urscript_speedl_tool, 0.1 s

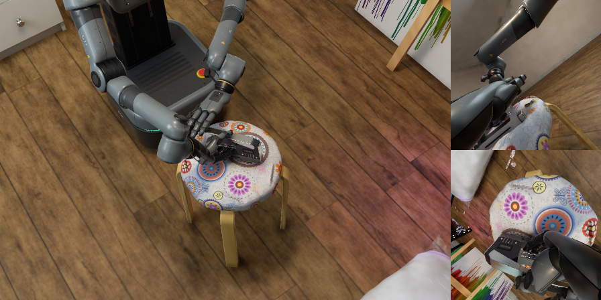R -68 1448 959, 75 8 65, -2 100 -9, 52, tips 17 20 123, 27 88 125, 6 90 125, -17 91 121. L -148 1523 1049, -18 84 -51, 43 54 73, 28, tips 58 -103 74, 33 -143 96, 6 -153 101, -23 -155 79. Camera 1980, -5 84 54, 100 5 0

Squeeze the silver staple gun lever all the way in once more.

speedl(in_tool([-0.004, 0.004, -0.006, 0.00, 0.00, 0.00]), a=5) # right
rq_move(119) # right
set_thumb([0.000, 0.000, 0.000]) # right
set_index([0.000, 0.000, 0.000]) # right
set_middle([0.000, 0.000, 0.000]) # right
set_ring([0.000, 0.000, 0.000]) # right
speedl(in_tool([0.000, 0.000, 0.000, 0.00, 0.00, 0.00]), a=5) # left
rq_move(181) # left
set_thumb([0.000, 0.000, 0.000]) # left
set_index([0.000, 0.000, 0.000]) # left
set_middle([0.000, 0.000, 0.000]) # left
set_ring([0.000, 0.000, 0.000]) # left
